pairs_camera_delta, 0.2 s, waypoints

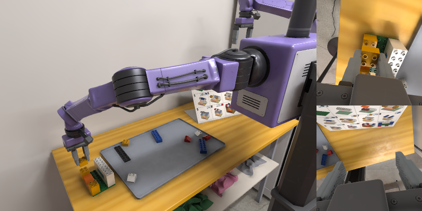R 473 -366 1143, 2 90 43, 88 -22 42, 94. L -308 217 811, 2 91 42, 78 -28 56, 31. Base. Camera 640, -2 -90 -43

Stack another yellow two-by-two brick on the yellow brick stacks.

R: position x=+0 y=+0 z=+0 | L: position x=+1 y=+11 z=+5 grip=-10 | base forward=+0 left=+0 turn_left=+0.0
